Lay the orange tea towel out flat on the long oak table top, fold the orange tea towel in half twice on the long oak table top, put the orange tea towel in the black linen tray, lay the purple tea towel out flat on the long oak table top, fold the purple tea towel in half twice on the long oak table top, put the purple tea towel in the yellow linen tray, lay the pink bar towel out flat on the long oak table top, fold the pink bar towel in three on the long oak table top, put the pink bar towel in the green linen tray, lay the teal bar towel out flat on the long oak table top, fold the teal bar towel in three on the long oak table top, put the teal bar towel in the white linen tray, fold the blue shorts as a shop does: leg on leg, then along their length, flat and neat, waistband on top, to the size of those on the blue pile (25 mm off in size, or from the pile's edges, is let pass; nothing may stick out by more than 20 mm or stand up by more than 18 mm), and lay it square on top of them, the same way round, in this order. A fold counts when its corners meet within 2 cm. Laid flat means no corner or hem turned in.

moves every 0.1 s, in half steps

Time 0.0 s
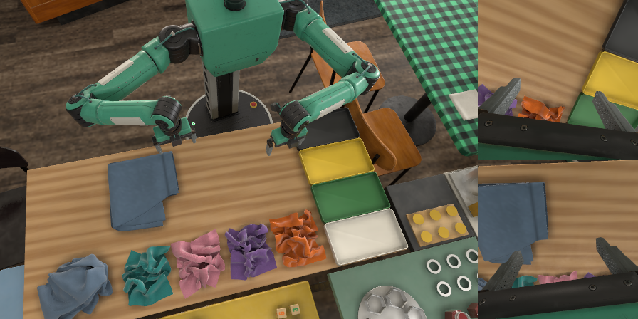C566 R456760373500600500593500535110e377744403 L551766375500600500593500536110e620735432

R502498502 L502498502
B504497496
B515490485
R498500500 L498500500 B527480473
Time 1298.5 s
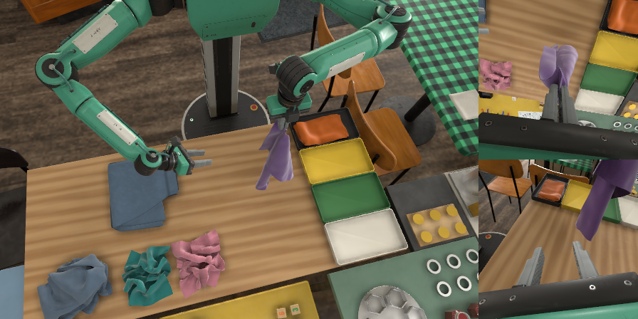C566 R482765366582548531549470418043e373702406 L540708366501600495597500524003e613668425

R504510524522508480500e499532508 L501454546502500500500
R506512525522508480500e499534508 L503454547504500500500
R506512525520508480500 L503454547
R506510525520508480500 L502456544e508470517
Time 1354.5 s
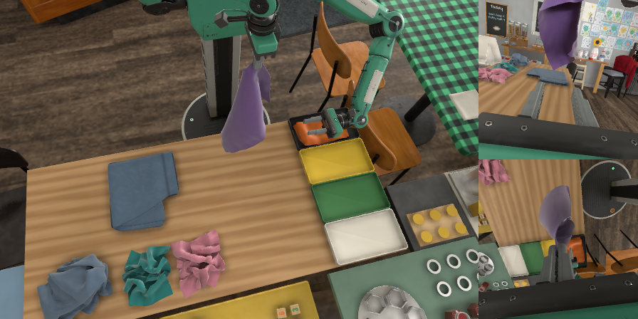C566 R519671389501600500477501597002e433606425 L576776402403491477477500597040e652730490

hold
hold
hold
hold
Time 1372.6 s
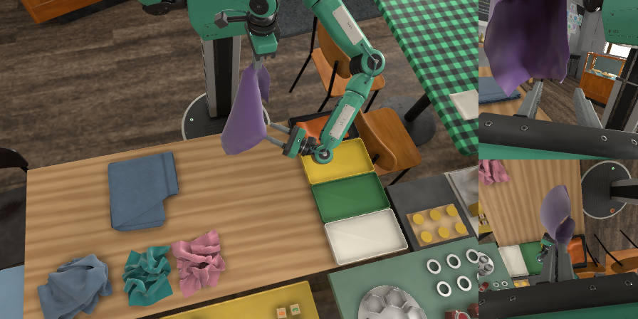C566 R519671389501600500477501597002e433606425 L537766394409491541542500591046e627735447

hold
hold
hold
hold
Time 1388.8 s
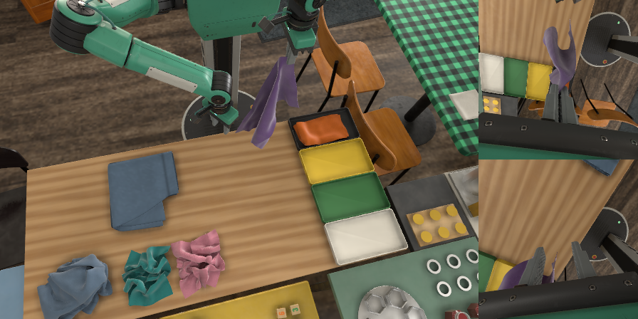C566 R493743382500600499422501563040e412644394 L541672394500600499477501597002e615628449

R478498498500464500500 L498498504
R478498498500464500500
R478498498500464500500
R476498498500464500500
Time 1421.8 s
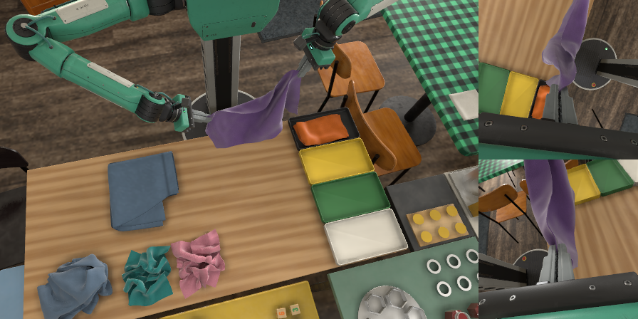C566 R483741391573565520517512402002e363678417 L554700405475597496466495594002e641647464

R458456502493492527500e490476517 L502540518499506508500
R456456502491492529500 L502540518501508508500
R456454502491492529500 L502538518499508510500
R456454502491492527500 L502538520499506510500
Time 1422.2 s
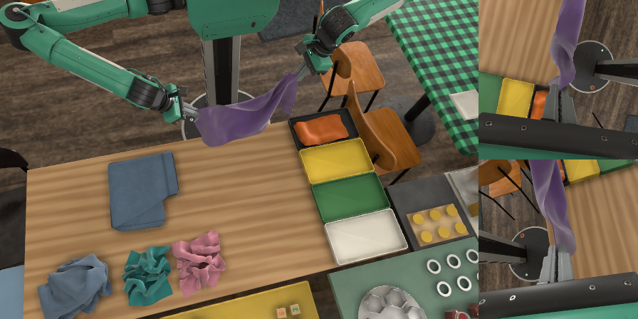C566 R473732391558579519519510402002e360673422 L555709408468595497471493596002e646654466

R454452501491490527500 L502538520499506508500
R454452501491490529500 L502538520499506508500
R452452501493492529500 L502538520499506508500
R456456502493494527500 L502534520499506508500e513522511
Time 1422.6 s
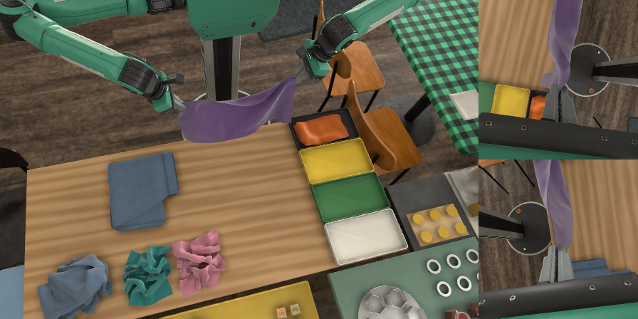C566 R463722390540590517521509403002e359668425 L555718412463593499476492597002e650661468

R474472501494494518500 L503522514
R492488503
hold
hold
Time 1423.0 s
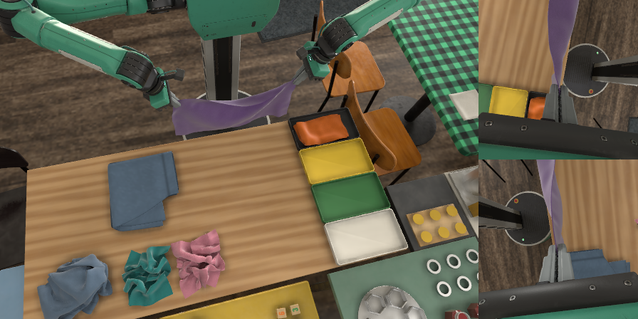C566 R460719390534593516523508403002e359666426 L555720413462592499477492597002e651662470

hold
L500498504
L500498504
R504498504 L498498502
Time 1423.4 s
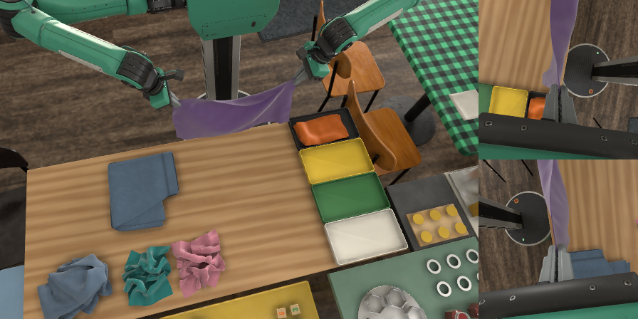C566 R461719390534592516523508403002e359666426 L555719413462592499477492597002e651662469

hold
hold
hold
hold
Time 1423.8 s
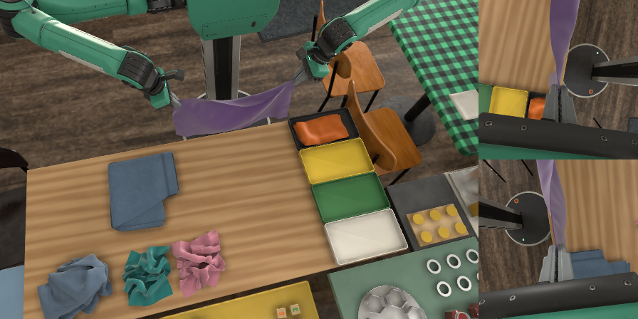C566 R461719390534592516523508403002e360665426 L555719413462592499477492597002e650662469

R500498504
hold
hold
hold
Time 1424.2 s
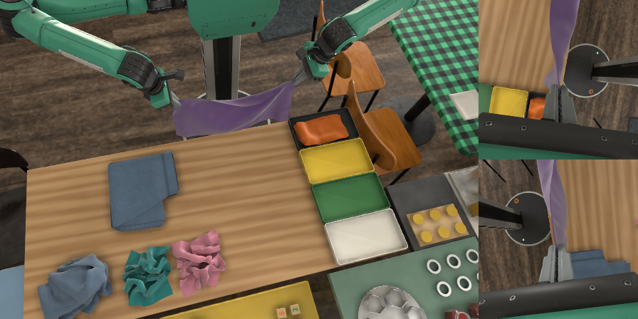C566 R461719391534592516523508403002e360665426 L555719413462592499477492597002e650662469

hold
hold
hold
hold
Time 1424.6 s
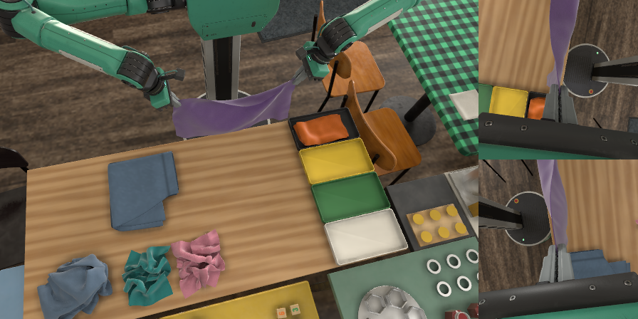C566 R461719391534592516523508403002e360665426 L555719413462592499477492597002e650662469

hold
hold
hold
hold
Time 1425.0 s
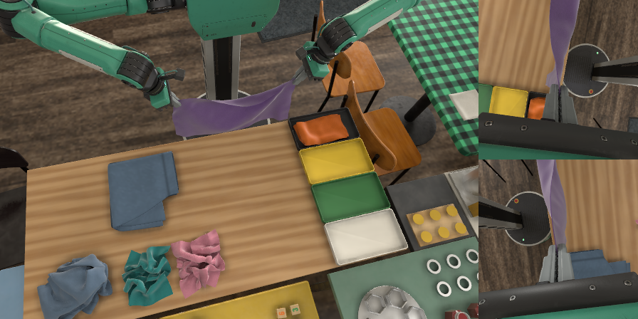C566 R461719391534592516523508403002e360665426 L555719413462592499477492597002e650662469

hold
hold
hold
hold
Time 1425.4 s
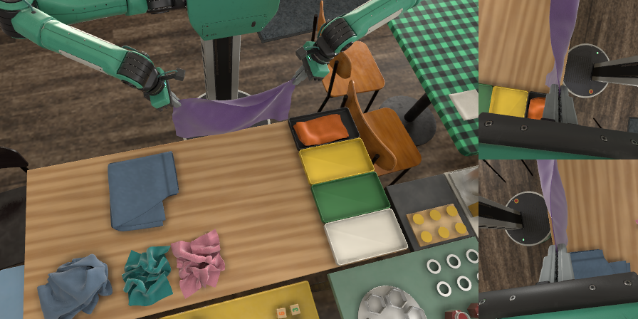C566 R461719391534592516523508403002e360665426 L555719413462592499477492597002e650662469

hold
hold
hold
hold
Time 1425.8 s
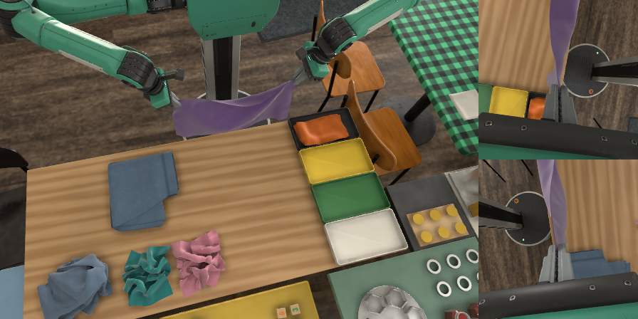C566 R461719391534592516523508403002e360665426 L555719413462592499477492597002e650662469

hold
hold
hold
R500498504 L501500506
R493504509504500500500 L503504514504500502500
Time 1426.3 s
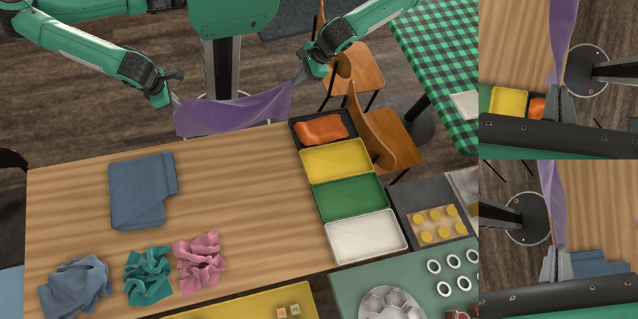C566 R461720391534592516523509403002e359666426 L555720414462592499477491597002e651662469

R488510517506500501500 L504510522506500503500
R486514523508500501500 L505514527508500503500
R486514523508500503500 L505516529508500501500
R486512521508500503500 L505514527508500501500
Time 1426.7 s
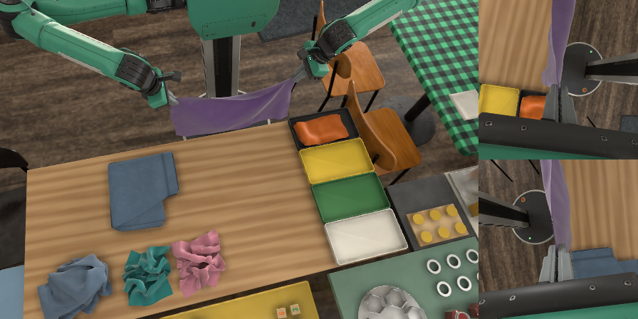C566 R458723395533592522523514404002e358668428 L556723419460592504477486596002e652664471

R488510521506500503500 L506512525508500501500
R490506515504500500500 L504508517
hold
hold
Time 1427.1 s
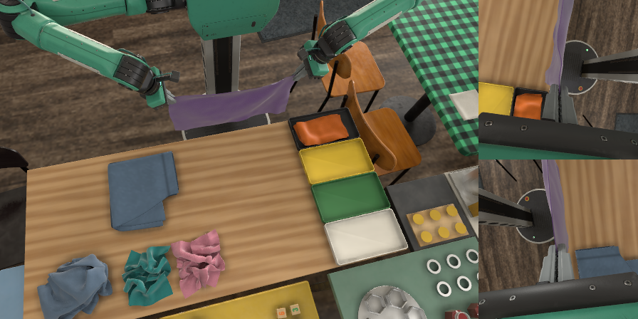C566 R456724397533591524523517404002e356670429 L556724421460591507477483596002e653666473

hold
hold
hold
R500498502 L502500502
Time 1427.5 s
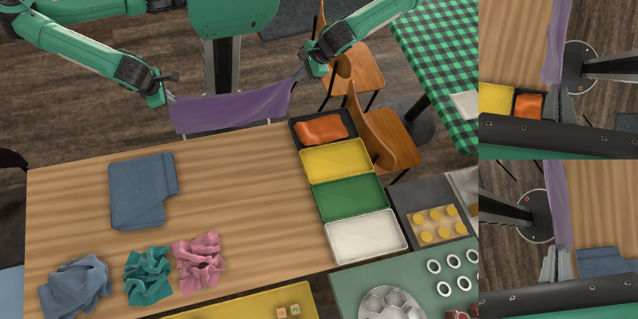C566 R456724397533591524523517404002e356670429 L557724421460591507477483596002e653666473

hold
hold
L500498502
hold
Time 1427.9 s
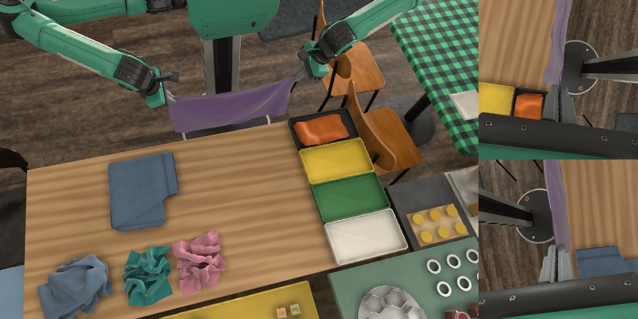C566 R456724397533591524523517404002e356670429 L557725421460591507477483596002e653666473

hold
hold
hold
hold
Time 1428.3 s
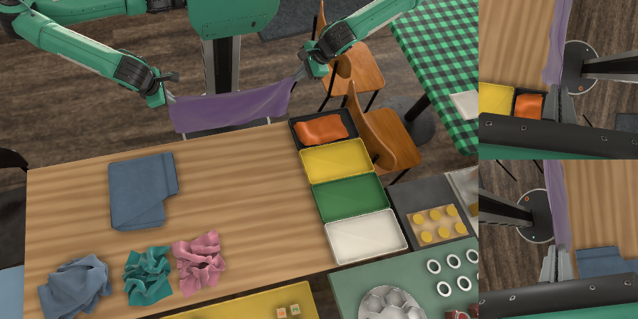C566 R456724397533591524523517404002e356670429 L557725421460591507477483596002e653666473

hold
hold
hold
R502504502e504494496 L500504504e500504500
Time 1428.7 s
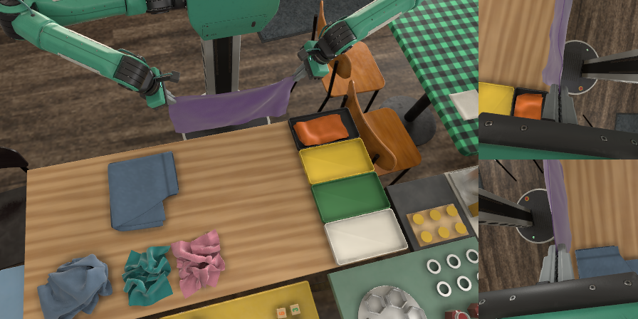C566 R456724397533591524523517404002e356670429 L557725421460591507477483596002e653666473

R502516502e504506496 L500514504e500514500
R500528502e504526496 L502528502e500530500
R500542502e502540496 L502542502e500542498
R500552502e503544494 L500552502e500548496
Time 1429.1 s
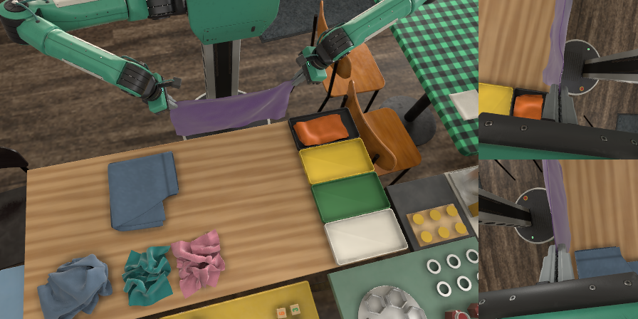C566 R456732397533591524523517404002e357675429 L557732421460591507477483596002e653672473

R500546502e502540496 L500548502e500544496
R500540504e502538496 L500540502e500542498
R500532504e502536496 L500534504e500538500
R500534504e502536496 L500536504e500538500
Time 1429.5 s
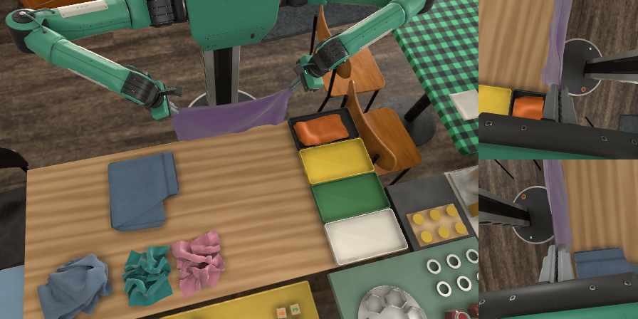C566 R456741397533591524523517404002e356684429 L557742421460591507477483596002e653681472

R500536502e502538496 L500536502e500540500
R500540502e502540496 L500538502e500542500
R500542502e502542496 L502542502e500544500
R502542502e503542494 L502542502e500544500
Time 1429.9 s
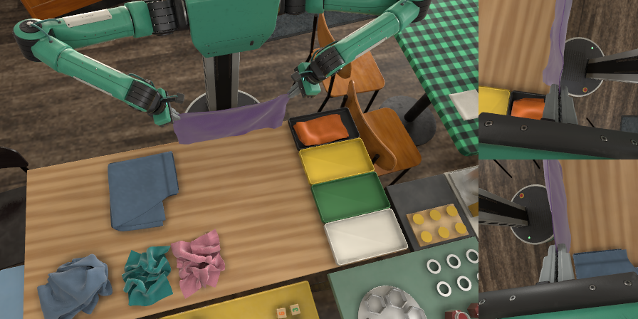C566 R456750397533591524523517404002e357692429 L557751421460591507477483596002e653689473

R502538502e502540496 L500538502e500542498
R500528502e502536498 L500530502e500538500
R500514502e502524498 L500516502e500524500
hold
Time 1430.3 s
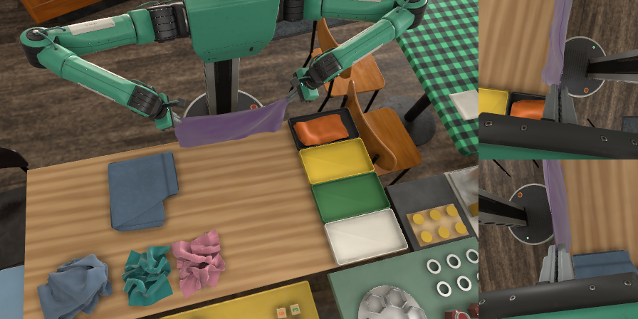C566 R456755396533591524523517404002e357700429 L557756421460591507477483596002e653697473

R500498504
hold
hold
hold
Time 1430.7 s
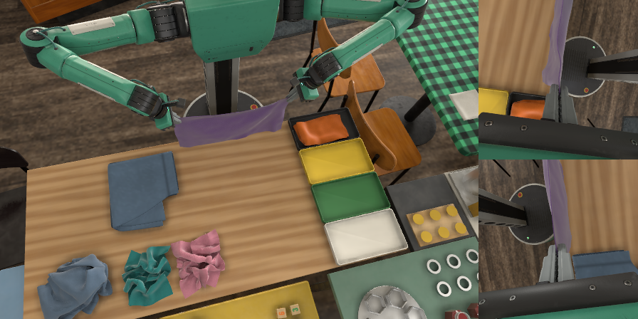C566 R456755397533591524523517404002e357700429 L557756421460591507477483596002e653697473

hold
hold
R493504527510500503500 L493502527510500503500
R489508553520500506500 L489506551520500506500
R486510563523500506500e492524503 L486506561522502506500
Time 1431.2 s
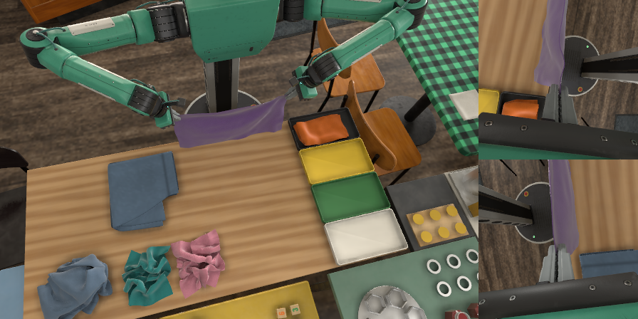C566 R455756402531590530522524405002e356702430 L555757426458590513477476594002e653698473

R486510561523498506500 L486506563523502506500
R486512559523498506500 L486508561523500506500
R487514555522500506500 L486512557522500506500
R490526545518500504500 L490524545518500504500
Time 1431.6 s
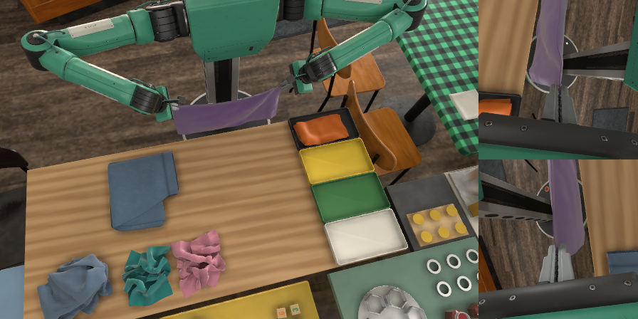C566 R452759414527585545521540411002e354706431 L552759438454585527479460589002e655701474

R491536531512500503500 L491536531512500503500e499514492
R494540523508500503500 L492542523508500503500
R494542523508500501500 L494544522508500503500
R494540523508500501500 L496544522508500501500
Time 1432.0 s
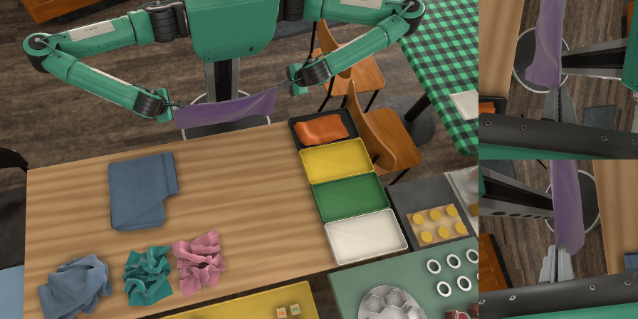C566 R450768420526582552521547414002e353710432 L551767444453581534480453586002e655705473

R494540522508500503500 L496544522508500501500
R494540520508500503500 L496542524508500501500
R496538520508500503500e503518492 L496538524506500503500
R499524514 L496524516504500502500e499508494
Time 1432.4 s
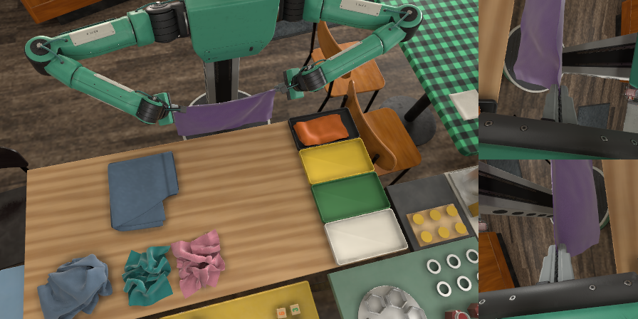C566 R449777424525579556520553417002e353713431 L550777448452579538481448583002e655710471

Le498498496
hold
hold
hold
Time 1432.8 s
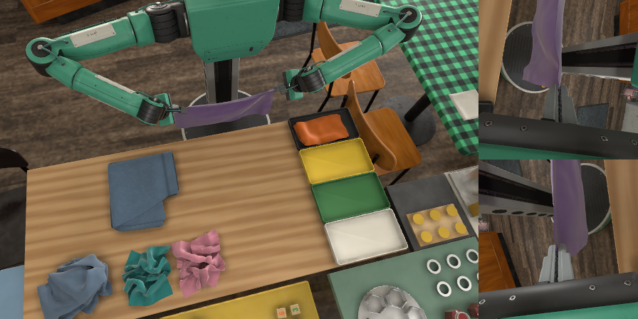C566 R449778424524579557520553418002e353713431 L549778449452578539481447583002e654709470

hold
hold
hold
hold
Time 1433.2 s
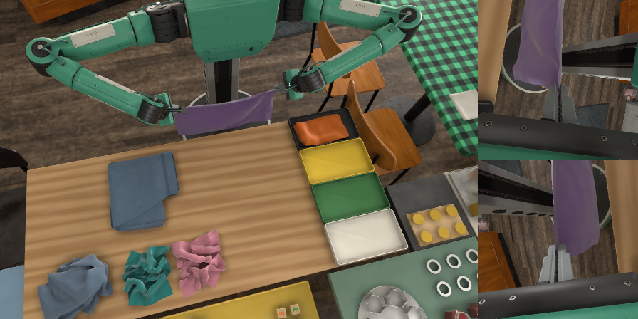C566 R449778424524579557520553418002e353713431 L549778449452578539481447583002e654709470

hold
hold
hold
hold
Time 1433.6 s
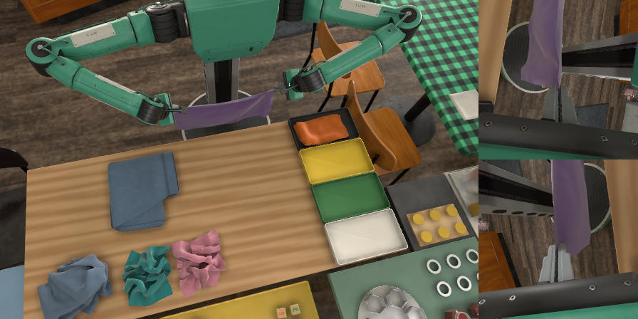C566 R449778424524579557520553418002e353713431 L549778449452578539481447583002e654709470

hold
hold
hold
hold
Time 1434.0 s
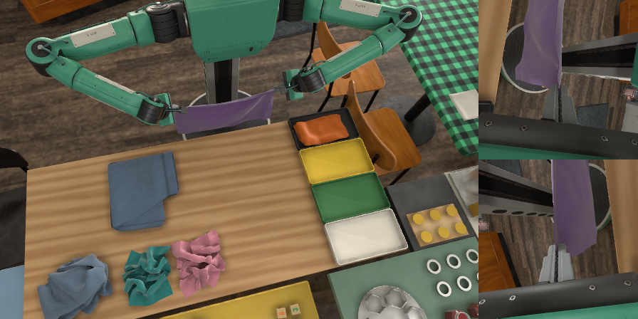C566 R449778424524579557520553418002e353713431 L549778449452578539481447583002e654709470

hold
hold
hold
hold
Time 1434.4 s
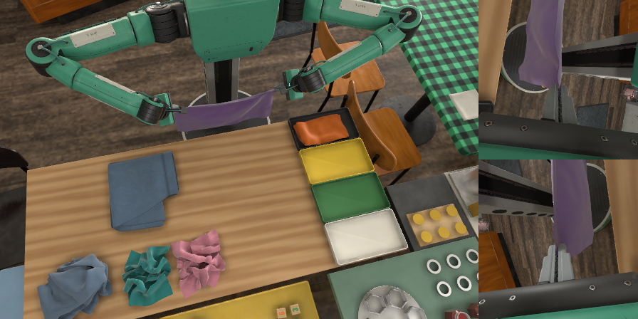C566 R449778424524579557520553418002e353713431 L549778449452578539481447583002e654709470

hold
hold
hold
hold
